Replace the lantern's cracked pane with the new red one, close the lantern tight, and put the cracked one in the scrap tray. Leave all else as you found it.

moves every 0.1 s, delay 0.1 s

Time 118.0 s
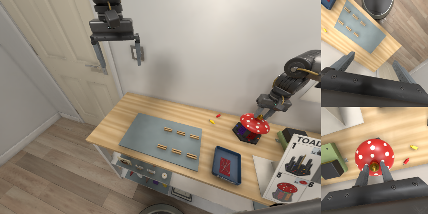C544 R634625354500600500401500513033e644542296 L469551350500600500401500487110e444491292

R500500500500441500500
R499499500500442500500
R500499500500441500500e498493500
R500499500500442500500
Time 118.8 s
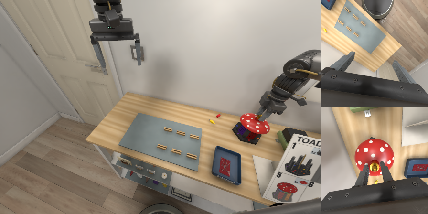C544 R634625354500600499496499400033e642537297 L469551350500600500401500487110e444491292

R499500500501441500500
R500500499500441500500
R500500500500441500500
R500499500500441500500
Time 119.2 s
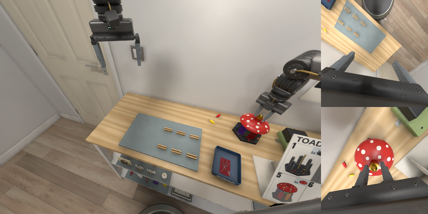C544 R634625354500600500572500430033e642537297 L469551350500600500401500487110e444491292

R499499500500442500500e502503498
R499499500500441500500
R500501499500441500500
R500500500500441500500
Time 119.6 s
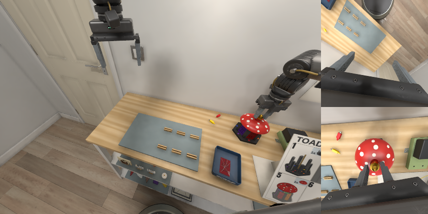C544 R634625354500600500600500495033e643537297 L469551350500600500401500487110e444491292

R500500500500441500500e500502501
R500499500500441500500
R500500499500441500500
R500499500500441500500e500500500
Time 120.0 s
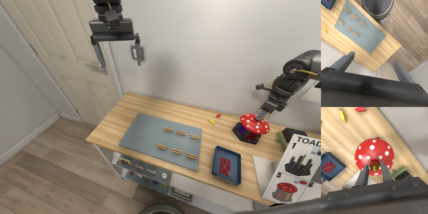C544 R634625354500600500571500571033e643537297 L469551350500600500401500487110e444491292

R500500500500444500500
R500500500500457500500
R499500500500472500500
R500500499500485500500
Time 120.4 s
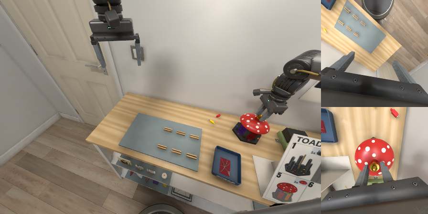C544 R634625354500600500506500600033e642537296 L469551350500600500401500487110e444491292

hold
R500499500
R499499500500501500467
hold
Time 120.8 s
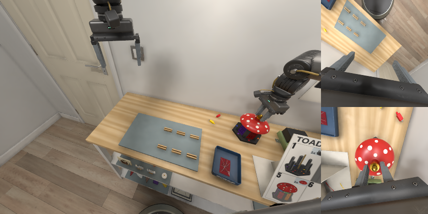C544 R634625354500600500501500600033e643537296 L469551350500600500401500487110e444491292

R500500500
hold
R500500500500501500500
R500500500500508500500
R500501500500518500500
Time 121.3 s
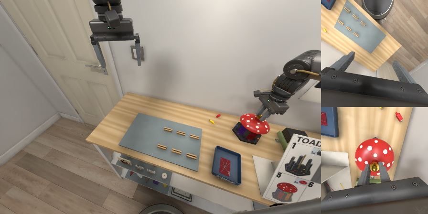C544 R634625354500600500503500600025e643537296 L469551350500600500401500487110e444491292

R500501500500533500500
R500501500500546500500
R500501500500553500500
R500501499500554500500e501504500
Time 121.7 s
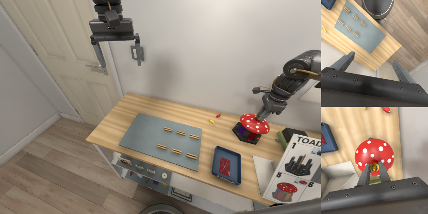C544 R634625354500600500551500586025e643539297 L469551350500600500401500487110e444491292

R500501499500555500500
R500501499500556500500
R500501499500555500500
R500501499500555500500
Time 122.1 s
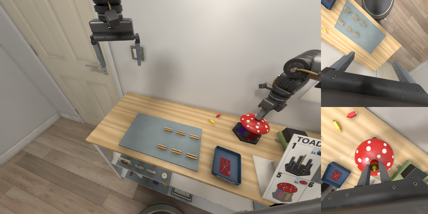C544 R634625354500600500594500535025e643540296 L469551350500600500401500487110e444491292

R499501499500555500500e501502499
R499501499500555500500
R499501499500554500500
R499501499500554500500e500500500
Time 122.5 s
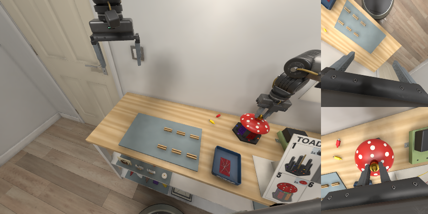C544 R634625354500600500587500450025e644542296 L469551350500600500401500487110e444491292

R499501499500555500500
R499501499500554500500
R499501499500555501500e501502499
R499500499500555501500
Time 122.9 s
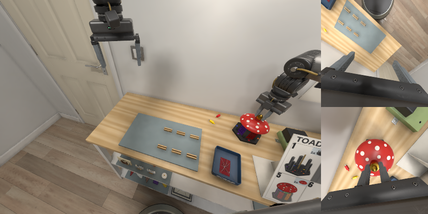C544 R634625354501600500528500404025e644543296 L469551350500600500401500487110e444491292

R499500500500555500500e499496500
R499500500500555500500
R499500500500555500500
R499500500500555500500e500500500
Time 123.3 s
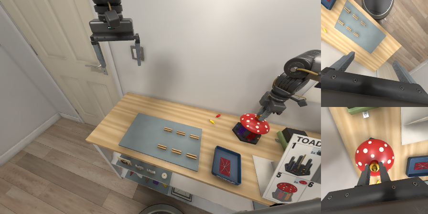C544 R634625354500600500461500408024e644542296 L469551350500600500401500487110e444491292

R499500500500555500500
R499500500500555500500e500500500
R499500500500555500500
R499500500501555500500e500499500
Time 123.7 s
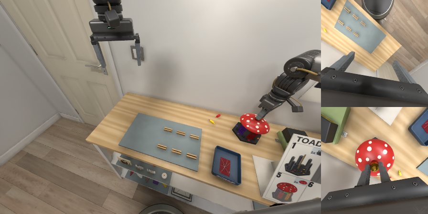C544 R634625354500600500408500462024e644543297 L469551350500600500401500487110e444491292

R499500500501555500500e500496499
R499500501500555500500
R500500500500555500500
R500500500500551500500
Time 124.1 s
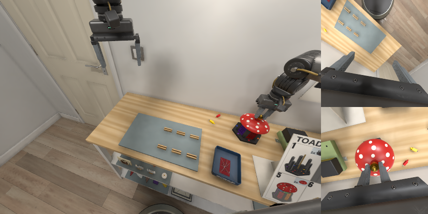C544 R634625354500600500412500547024e644543297 L469551350500600500401500487110e444491292

R500500500500533500500
R500500500500514500500
hold
hold
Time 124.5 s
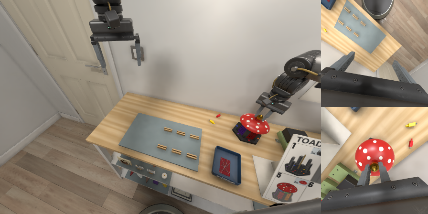C544 R634625354500600500436500577024e644544296 L469551350500600500401500487110e444491292

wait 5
R500501500500500500514
R500501500500500500508
hold
hold
R500500500500488500500e499496500
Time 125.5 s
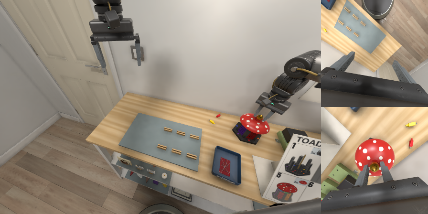C544 R634625354500600500436500577032e644544296 L469551350500600500401500487110e444491292

R500499500500465500500
R500499500500448500500
R500499500500442500500
R500500500500441500500e499492499
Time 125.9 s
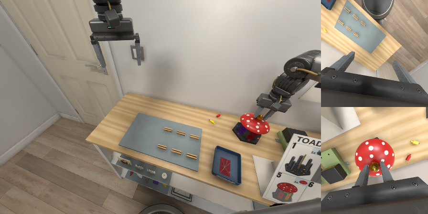C544 R634625354500600500407500536032e644543297 L469551350500600500401500487110e444490292

R500500500500441500500
R499499500500441500500
R499499500500441500500
R500500500500441500500
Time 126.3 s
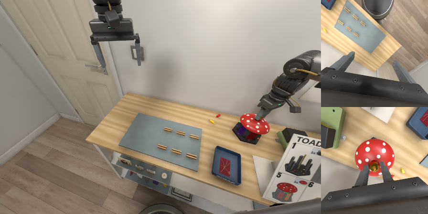C544 R634625354500600500411500454032e643540297 L469551350500600500401500487110e444491292

R500500500500441500500e498492500
R500500500500441500500
R500499500500441500500
R500500499500441500500
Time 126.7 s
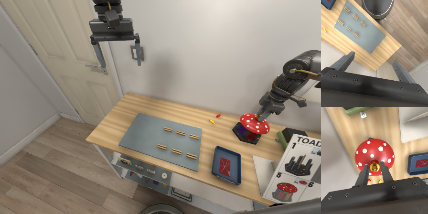C544 R634625354500600500475500403032e643538297 L469551350500600500401500487110e444491292

R500500500500441500500
R500500500500441500500
R500499500500441500500e502503498
R499499500500441500500
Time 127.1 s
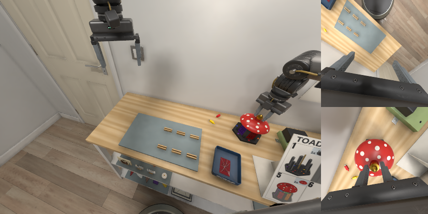C544 R634625354500600500563500423032e642537297 L469551350500600500401500487110e444491292

R500500499500441500500
R500500500500441500500e501501499
R500500500500442500500
R500500500500441500500
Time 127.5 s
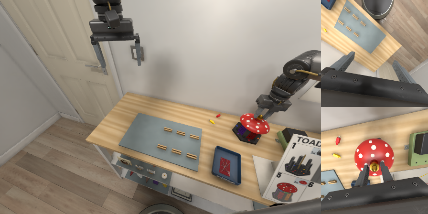C544 R634625354500600500599500485032e643538297 L469551350500600500401500487110e444491292

R500500500500441500500e500501500
R499499500500441500500
R500500500500441500500
R500499500500440500500e500501501
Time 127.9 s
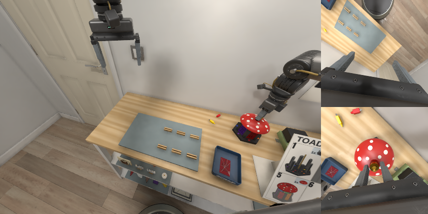C544 R634625354500600500571500570032e643537296 L469551350500600500401500487110e444490292

R500500499500441500500
R500500499500449500500
R500500500500464500500
R499499500500479500500
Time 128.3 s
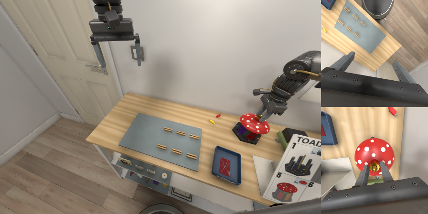C544 R634625354500600500509500600032e643537296 L469551350500600500401500487110e444491292

hold
R500500500499498500500
hold
R500500500500500500467
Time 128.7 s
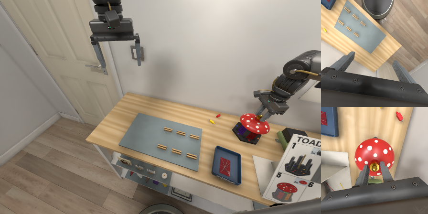C544 R634625354500600500501500600032e642537297 L469551350500600500401500487110e444491292

hold
hold
hold
hold
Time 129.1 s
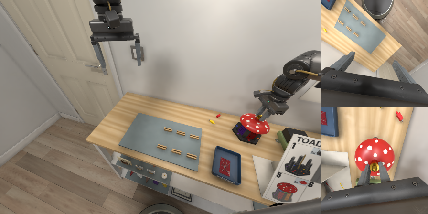C544 R634625354500600500501500600024e642537297 L469551350500600500401500487110e444491292

hold
R500500500500504500500
R500500500500512500500
R500500500500526500500
R500500500500541500500
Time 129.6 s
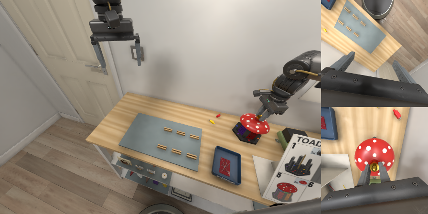C544 R634625354500600500513500599024e643538297 L469551350500600500401500487110e444491292

R500500500500550500500
R500500500500554500500e501504500
R500500500500554500500
R500500500500555500500
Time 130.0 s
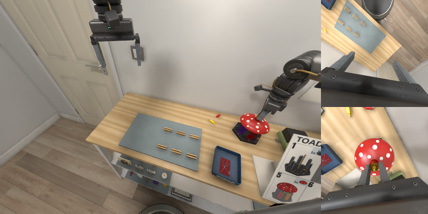C544 R634625354500600500580500560024e643540297 L469551350500600500401500487110e444491292

R500500500500554500500
R500500500500554500500e500503501
R500500500500556500500
R500500500500555500500
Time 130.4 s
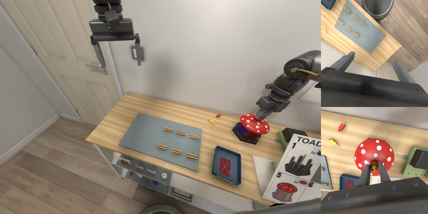C544 R634625354500600500599500487024e644542296 L469551350500600500401500487110e444491292

R500500500500555500500
R500500500500555500500e500500500
R500500500500555500500e499495500
R500500500500554500500
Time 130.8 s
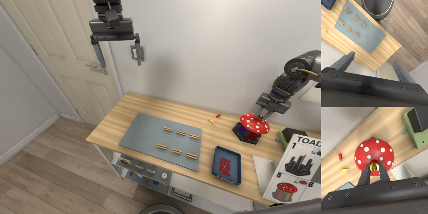C544 R634625354500600500561500421024e644542296 L469551350500600500401500487110e444491292

R500500500500554500500
R500500500500555500500e500500500
R500500500500554500500
R500500500500555500500e499498501
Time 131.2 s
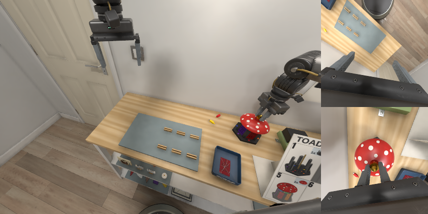C544 R634625354500600500489500401024e644543296 L469551350500600500401500487110e444491292

R500500500500556500500
R500500500500555500500
R500500500500554500500e499498501
R500500500500555500500
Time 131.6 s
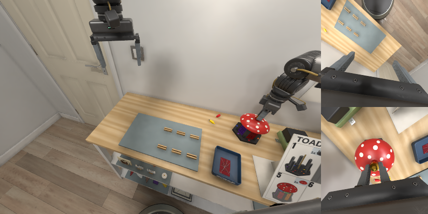C544 R634625354500600500422500437024e644543296 L469551350500600500401500487110e444491292

R500500500500554500500
R500500500500555500500e500500500
R500500499500555500500
R500500499500554500500e499498501
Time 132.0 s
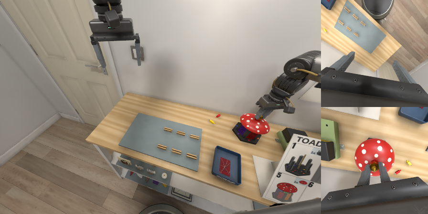C544 R634625354500600500400500509024e644543296 L469551350500600500401500487110e444491292

R500500499500555500500
R500500500500556500500
R500500500500543500500
R500500500500522500500
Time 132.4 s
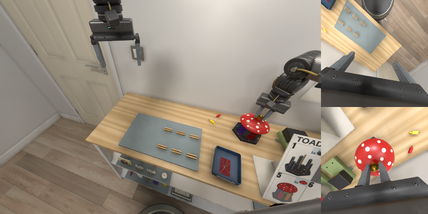C544 R634625354500600500432500573024e644544296 L469551350500600500401500487110e444491292

R500499500500507500500
hold
hold
R500499500500500500515
R500499500500500500509
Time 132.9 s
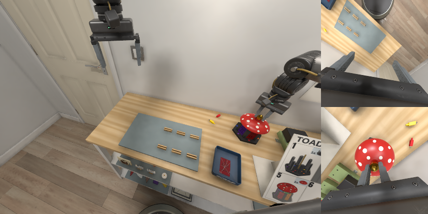C544 R634625354500600500436500577024e644544296 L469551350500600500401500487110e444491292

hold
hold
R499500499500496500500
R499500499500478500500
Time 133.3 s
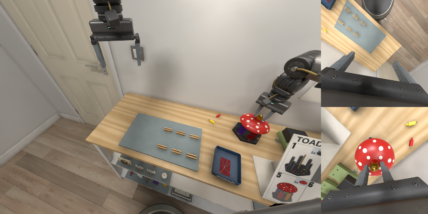C544 R634625354500600500436500577033e644544296 L469551350500600500401500487110e444491292

R500500500500459500500e499495500
R500500500500449500500
R499500500500447500500
R500500500500446500500e499495500
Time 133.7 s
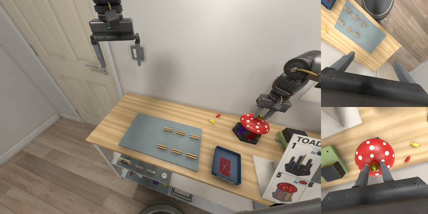C544 R634625354500600500402500521033e644543296 L469551350500600500401500487110e444491292

R500499500500446500500
R500499500500445500500
R499500500500446500500
R500500500500447500500e498492500
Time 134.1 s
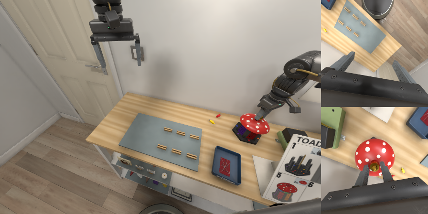C544 R634625354500600500410500456033e644541296 L469551350500600500401500487110e444491292

R500500500500446500500
R500499500500447500500
R500500499500446500500
R500500500500446500500
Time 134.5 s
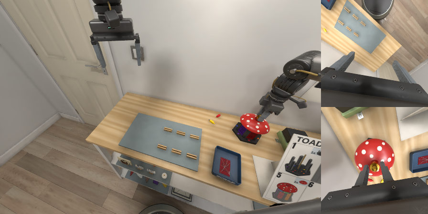C544 R634625354500600500475500403033e643538296 L469551350500600500401500487110e444491292

R500500500500446500500
R500499500500446500500
R499499500500446500500
R499499500500447500500e500500500
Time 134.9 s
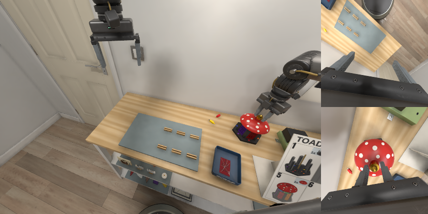C544 R634625354500600500540500409033e642538297 L469551350500600500401500487110e444491292

R500500499500445500500
R500500499500445500500
R500500500501448500500e501501499
R500500500501460500500e502505499
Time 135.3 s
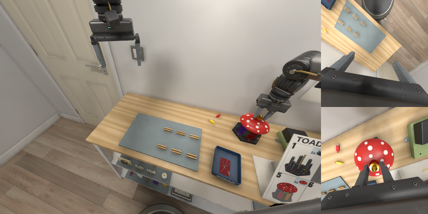C544 R634625354500600500596500471033e642537297 L469551350500600500401500487110e444491292

R500500500500473500500
R500499500500486500500
hold
hold
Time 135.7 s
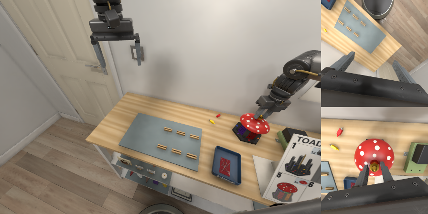C544 R634625354500600500600500496033e643538296 L469551350500600500401500487110e444490292

R500500500500500500467
hold
hold
hold
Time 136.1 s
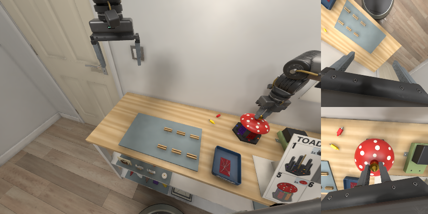C544 R634625354500600500600500496025e643538297 L469551350500600500401500487110e444491292

R500500500500502500500
R500500500500508500500
R500501500500518500500
R500501500500534500500
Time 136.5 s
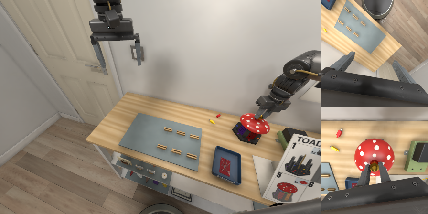C544 R634625354500600500599500484025e643538297 L469551350500600500401500487110e444490292

R500501500500549500500
R500501500500557500500
R500501500500559500500
R500501500500559500500e501504500
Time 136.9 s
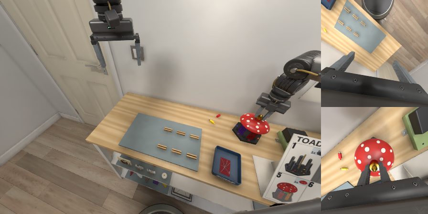C544 R634625354500600500563500422025e644541296 L469551350500600500401500487110e444491292

R500501500500559500500
R500501500500559500500
R500501500500558500500
R500500500500558500500e499498501
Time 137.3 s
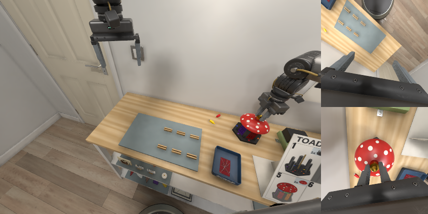C544 R634625354500600500484500401025e644543296 L469551350500600500401500487110e444491292

R500500500500558500500
R500500500500558500500e499498501
R500500500500558500500
R500500500500558500500e499498501
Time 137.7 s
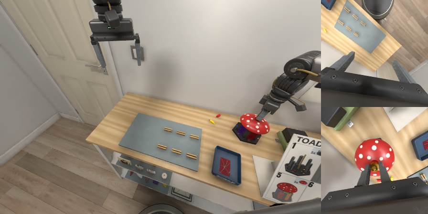C544 R634625354500600500417500444025e644543296 L469551350500600500401500487110e444491292

R500500500500556500500
R500500500500548500500
R500500500500539500500
R500500500500534500500e500500500
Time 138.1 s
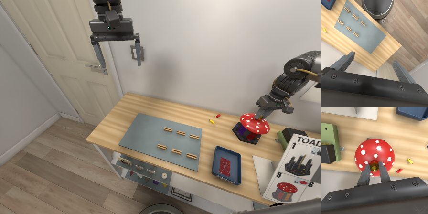C544 R634625354500600500400500503025e644543296 L469551350500600500401500487110e444491292

R500500500500530500500
R500500500500519500500
hold
R500500500500502500500
